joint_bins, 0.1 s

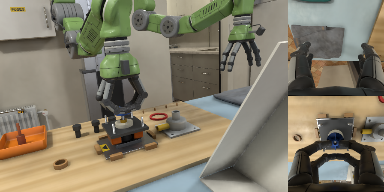R joints -7 28 11 71 124 143 41, 591 -136 108, 0 0 -100, 0 100 0, 14, tips 19 -16 132, 18 14 132, -18 5 129, -18 -5 129. L joints 25 -8 70 50 122 145 -173, 478 386 153, 0 0 -100, 0 -100 0, 126, tips 18 74 147, 18 -74 147, -18 -74 147, -18 74 147. Torso joints 807. Base. Camera 1091 -290 280, -89 38 -25, 41 91 -9

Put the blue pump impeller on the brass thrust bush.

128 129 127 128 130 126 130 0 128 128 128 128 128 128 128 128 128 128 128 128 128 128 128 128 128 128 128 255 128 128 128 128 128 128 128 128 128 128 128 128 128 128 128 128
